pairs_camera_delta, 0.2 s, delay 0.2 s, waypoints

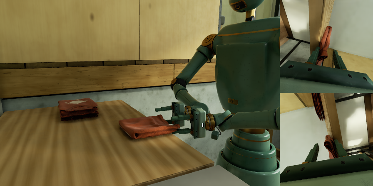R 84 108 918, -99 9 -13, 6 98 21, 51. L 138 129 797, -100 7 -4, -6 -97 -22, 44. Base. Camera 1111, -1 -98 -19

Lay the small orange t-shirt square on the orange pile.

R: position x=-3 y=+4 z=+0 rotation rx=-0.2 ry=+0.2 rz=+0.2 grip=-4 | L: position x=-3 y=+4 z=-1 rotation rx=+0.4 ry=+0.4 rz=+0.4 grip=-7 | base forward=+0 left=+0 turn_left=+0.0
